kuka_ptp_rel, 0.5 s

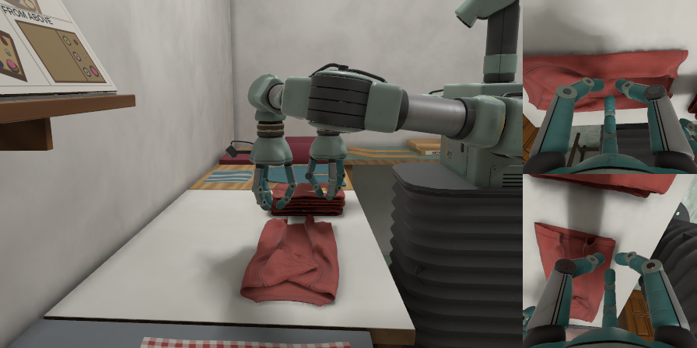R joints 95 26 -86 121 -121 113 75, 393 -73 94, 1 0 -100, -96 29 -1, 19, tips 0 -18 147, 15 8 147, -15 9 147. L joints 100 23 -94 91 -116 109 -30, 521 89 109, 0 0 -100, 46 -89 0, 20, tips 0 18 147, 16 -9 146, -16 -9 146. Torso joints 238. Base. Camera 420 1055 368, 12 -97 -20, -99 -12 -2

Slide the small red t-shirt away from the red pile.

R: PTP_REL {A1 -1.10, A2 -0.40, A3 -1.01, A4 0.38, A5 -0.88, A6 -1.23, A7 -1.33}
R: GRIP(37.8)
R: SET_thumb({thumb_x 0.0, thumb_y -9.1, thumb_z 0.0})
R: SET_index({index_x 7.9, index_y 4.9, index_z 0.0})
R: SET_middle({middle_x -8.0, middle_y 5.1, middle_z 0.0})
L: PTP_REL {A1 -0.69, A2 -5.35, A3 0.24, A4 -4.41, A5 -0.15, A6 -0.20, A7 2.08}
L: GRIP(44.0)
L: SET_thumb({thumb_x 0.0, thumb_y 11.4, thumb_z -0.5})
L: SET_index({index_x 10.4, index_y -6.2, index_z 0.2})
L: SET_middle({middle_x -10.4, middle_y -6.1, middle_z 0.1})
